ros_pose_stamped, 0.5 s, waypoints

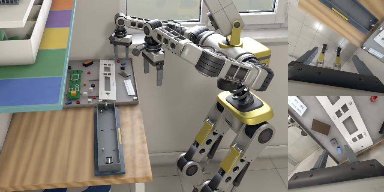R 308 -609 79, 0 0 -100, 73 -68 0, 52. L 404 -10 259, 0 0 -100, 0 -100 0, 110. Base. Camera 1073 1390 1075, -35 -79 -51, -91 41 -1
right_pose: {position: {x: 0.3077, y: -0.6092, z: 0.0790}, orientation: {x: 0.917, y: 0.399, z: -0.001, w: 0.001}}
right_gripper: {position: 0.0520}
left_pose: {position: {x: 0.4039, y: -0.0098, z: 0.2590}, orientation: {x: 1.000, y: 0.001, z: 0.000, w: 0.000}}
left_gripper: {position: 0.1100}
base: {forward: 0.0000, left: 0.0000, turn_left: 0.000}

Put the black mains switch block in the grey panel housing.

right_pose: {position: {x: 0.3070, y: -0.6007, z: 0.0518}, orientation: {x: 0.875, y: 0.484, z: -0.001, w: 0.000}}
right_gripper: {position: 0.0399}
left_pose: {position: {x: 0.4037, y: -0.0099, z: 0.2591}, orientation: {x: 1.000, y: 0.001, z: 0.000, w: 0.000}}
